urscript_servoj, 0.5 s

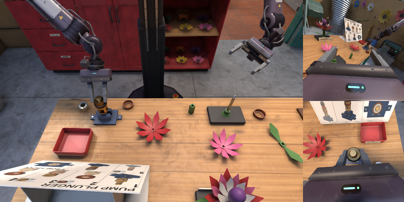R joints 59 60 -116 108 2 -48 -77, 450 -248 134, 61 -4 -79, -6 -100 1, 40. L joints -25 65 -25 78 5 68 -125, 366 348 208, 55 -83 -7, -80 -55 26, 110. Torso joints 899. Base. Camera 927 -46 678, -64 1 -77, 6 100 -4
servoj([1.0246, 1.0522, -2.0282, 1.8864, 0.0414, -0.8333, -1.3383]) # right
rq_move(161) # right
servoj([-0.4319, 1.1291, -0.4314, 1.3559, 0.0936, 1.1831, -2.1852]) # left
rq_move(0) # left
set_torso([0.899])
set_base([0.000, 0.000, 0.0000])

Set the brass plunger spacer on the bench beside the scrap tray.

servoj([1.0454, 1.0951, -2.0080, 1.9443, -0.0027, -0.8487, -1.3326]) # right
rq_move(179) # right
servoj([-0.4340, 1.1292, -0.4304, 1.3565, 0.0948, 1.1834, -2.1854]) # left
set_base([0.000, 0.000, 0.0001])
